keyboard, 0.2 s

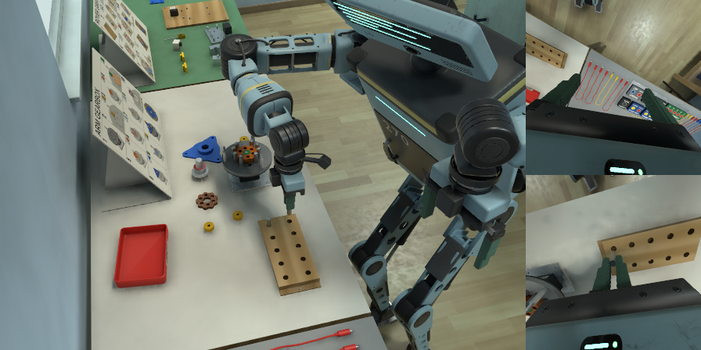R 31 985 937, 0 100 -1, 23 -1 -97, 10. L 280 673 560, 0 100 0, 49 0 -87, 110. Base. Camera 1894, -2 69 73, 100 4 0

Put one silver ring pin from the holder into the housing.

R> r25 x10
